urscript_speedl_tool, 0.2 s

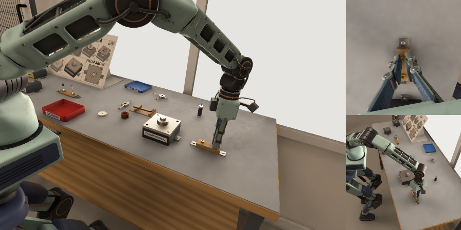R 204 426 584, 0 100 0, -12 0 -99, 11. Base. Camera 468, 5 49 87, 99 -11 0

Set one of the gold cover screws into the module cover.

speedl(in_tool([-0.003, 0.003, -0.091, 0.00, 0.00, -0.02]), a=5)
rq_move(255)
set_base([0.000, 0.000, 0.00])
